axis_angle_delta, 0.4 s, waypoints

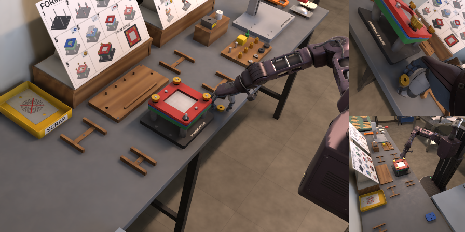R 503 -244 15, 0 0 -100, 93 36 -1, 38, tips 13 14 104, 20 65 105, 5 65 105, -8 34 55, -18 33 50. Base. Camera 83 892 1080, 34 -64 -69, -82 -56 11

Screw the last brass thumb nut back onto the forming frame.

position: 0.0 0.0 0.0; rotation: -0.42 -0.89 0.15 0.1; gripper: 1.5; thumb: 0.0 1.2 0.0; index: 0.0 -1.3 0.0; middle: 0.0 -1.2 0.0; ring: 0.0 0.0 0.0; little: 0.0 0.0 0.0
base: 0.0 0.0 0.0
